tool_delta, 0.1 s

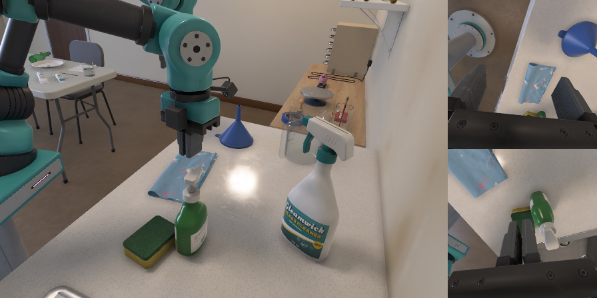R -49 278 473, 0 100 0, 84 -1 -55, 5. L -119 229 881, 0 100 0, 97 0 -25, 94. Camera 1373, 3 51 86, 100 -5 0

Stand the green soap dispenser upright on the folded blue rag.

R500500500500500500522 L500500500500500500500
